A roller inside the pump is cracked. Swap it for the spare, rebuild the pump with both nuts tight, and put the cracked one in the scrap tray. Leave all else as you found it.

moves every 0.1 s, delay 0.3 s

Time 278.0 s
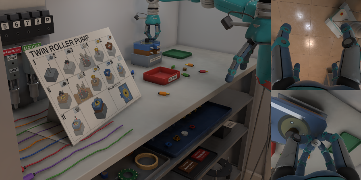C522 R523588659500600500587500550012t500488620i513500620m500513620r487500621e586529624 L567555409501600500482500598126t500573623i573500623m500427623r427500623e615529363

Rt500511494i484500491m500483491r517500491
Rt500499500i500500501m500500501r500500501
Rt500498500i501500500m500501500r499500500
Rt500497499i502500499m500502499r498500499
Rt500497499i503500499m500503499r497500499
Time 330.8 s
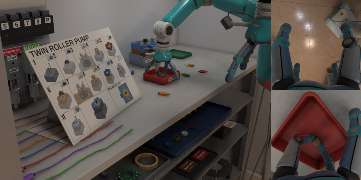C522 R530615585500600500562500578011t500487623i586500616m500512624r415500616e582526620 L567555409501600500482500598126t500573623i573500623m500427623r427500623e615529363

Ri507500495r493500496
Ri507500495
Ri506500495r495500496
Rr496500497
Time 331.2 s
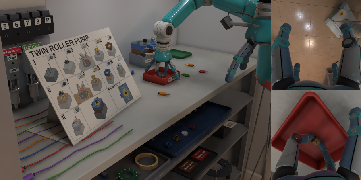C522 R530615585500600500562500578019t500484623i590500614m500516624r411500614e582526620 L567555409501600500482500598126t500573623i573500623m500427623r427500623e615529363

Rt500497500i503500498m500503499
Rt500496500r498500498
hold
Rm500502500
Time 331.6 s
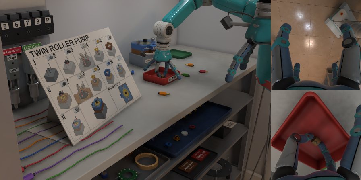C522 R530615585500600500562500578021t500483623i596500609m500518624r404500609e582526620 L567555409501600500482500598126t500573623i573500623m500427623r427500623e615529363

Rt500496500m500504500
Rr498500498
Rr498500498
Rr498500498
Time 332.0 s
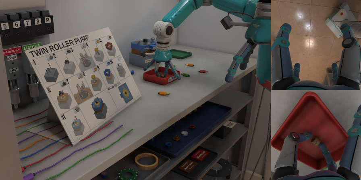C522 R530615585500600500562500578028t500479623i596500609m500521623r407500612e582526620 L567555409501600500482500598126t500573623i573500623m500427623r427500623e615529363

Rr496500496
R500497500
R500493500
R501487500
R501481500t500499500m500501500
R501474500
